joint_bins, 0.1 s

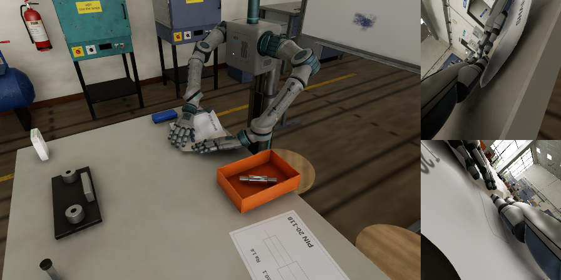R joints 84 -21 62 33 66 23 -152, 671 257 837, 33 11 -94, 66 68 31, 26, tips 55 104 74, 27 140 91, 4 150 97, -18 142 92, -39 120 81. L joints 106 66 38 69 21 -40 -100, 627 420 835, 37 -12 -92, -68 65 -35, 25, tips 50 -105 74, 28 -139 92, 5 -151 96, -17 -142 92, -40 -120 81. Torso joints 773. Camera 1102 1032 1492, -48 -65 -59, -80 60 -2

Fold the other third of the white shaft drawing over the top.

128 128 128 128 128 128 128 66 128 128 128 128 127 129 128 128 128 128 128 128 128 128 128 134 129 125 129 124 127 133 69 128 128 128 128 128 128 128 128 128 128 128 128 128 128 128 128
